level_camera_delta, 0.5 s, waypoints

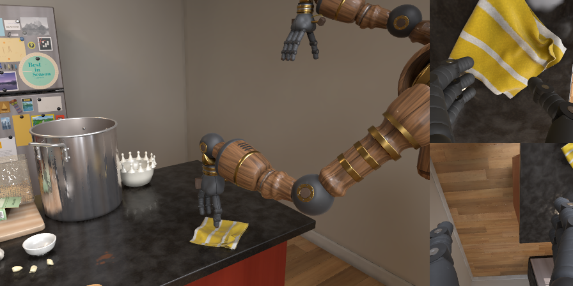R 323 53 1328, 0 100 0, -83 0 -56, 126, tips 0 -75 145, 23 74 147, 0 74 147, -23 74 147. L -10 534 999, 0 100 0, 28 0 -96, 70, tips 0 45 145, 23 -43 147, 0 -43 147, -23 -43 147. Camera 1514, 0 28 96, 100 0 0

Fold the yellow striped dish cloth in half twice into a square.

L514502500497478499512t500506500i500494500m500494500r500494500
